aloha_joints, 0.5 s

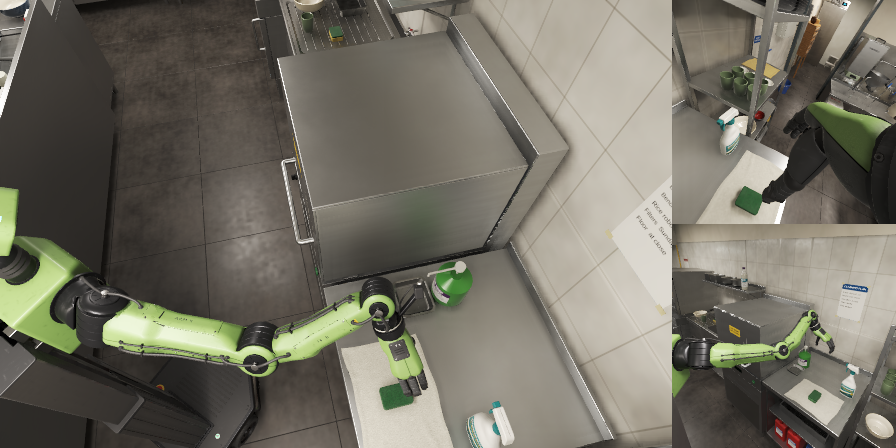R joints 54 66 53 -105 82, 364 -771 452, 19 -14 -97, -68 -74 -2, 88, tips 15 -5 124, 21 99 125, 4 99 125, -12 99 122. Torso joints 912. Camera 99 -766 1403, 44 30 -85, 53 -84 -3
[0.946, 1.146, 0.926, -1.837, 1.440, 0.92, 0.015, -0.005, 0.124, 0.021, 0.099, 0.125, 0.004, 0.099, 0.125, -0.012, 0.099, 0.122, 0.912]

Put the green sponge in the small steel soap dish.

[0.944, 1.146, 0.925, -1.835, 1.441, 0.92, 0.015, -0.004, 0.124, 0.021, 0.099, 0.125, 0.004, 0.099, 0.125, -0.012, 0.098, 0.122, 0.859]
